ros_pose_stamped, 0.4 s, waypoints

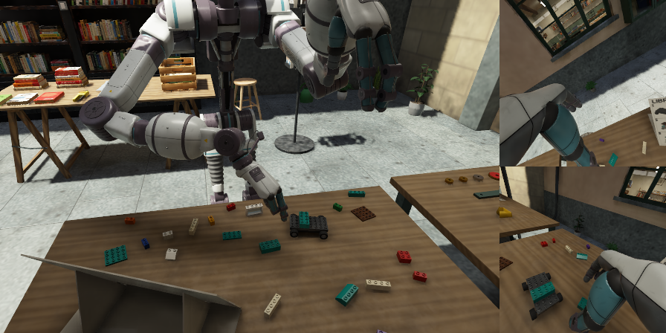R 633 1 135, -7 30 -95, 97 23 0, 51, tips 22 9 153, 21 107 155, 8 54 92. L 859 43 572, 0 0 -100, -100 0 0, 119, tips 21 14 152, 30 -130 154, 6 -130 154. Base. Camera 1313 -267 723, -83 23 -52, 27 96 -1
right_pose: {position: {x: 0.6333, y: 0.0006, z: 0.1346}, orientation: {x: -0.612, y: -0.775, z: -0.099, w: 0.123}}
right_gripper: {position: 0.0510}
right_thumb: {thumb_x: 0.0216, thumb_y: 0.0091, thumb_z: 0.1533}
right_index: {index_x: 0.0214, index_y: 0.1071, index_z: 0.1549}
right_middle: {middle_x: 0.0085, middle_y: 0.0539, middle_z: 0.0925}
left_pose: {position: {x: 0.8593, y: 0.0428, z: 0.5719}, orientation: {x: 0.707, y: -0.707, z: 0.000, w: 0.001}}
left_gripper: {position: 0.1190}
left_thumb: {thumb_x: 0.0214, thumb_y: 0.0135, thumb_z: 0.1519}
left_index: {index_x: 0.0299, index_y: -0.1296, index_z: 0.1536}
left_middle: {middle_x: 0.0058, middle_y: -0.1301, middle_z: 0.1545}
base: {forward: 0.0000, left: 0.0000, turn_left: 0.000}

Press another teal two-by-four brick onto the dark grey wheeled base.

right_pose: {position: {x: 0.6505, y: -0.0094, z: 0.1044}, orientation: {x: -0.375, y: -0.922, z: -0.035, w: 0.089}}
right_gripper: {position: 0.0512}
right_thumb: {thumb_x: 0.0216, thumb_y: 0.0088, thumb_z: 0.1533}
right_index: {index_x: 0.0214, index_y: 0.1073, index_z: 0.1549}
right_middle: {middle_x: 0.0085, middle_y: 0.0542, middle_z: 0.0920}
left_pose: {position: {x: 0.8592, y: 0.0432, z: 0.5717}, orientation: {x: 0.707, y: -0.708, z: 0.000, w: 0.002}}
base: {forward: 0.0000, left: 0.0001, turn_left: 0.000}
